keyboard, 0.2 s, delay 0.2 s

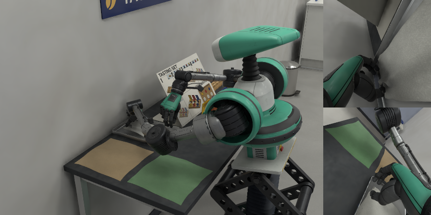R 26 753 1453, -8 99 6, -51 1 -86, 23, tips 15 28 124, 24 65 125, 6 66 125, -10 41 66, -21 39 59. L -186 837 1633, -50 81 29, -42 7 -91, 45, tips 15 -18 123, 21 -80 125, 4 -75 125, -10 -40 65, -21 -39 58. Base. Camera 1676, -1 42 91, 100 3 0

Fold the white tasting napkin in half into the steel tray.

L> x3 thumb 0 -1 1
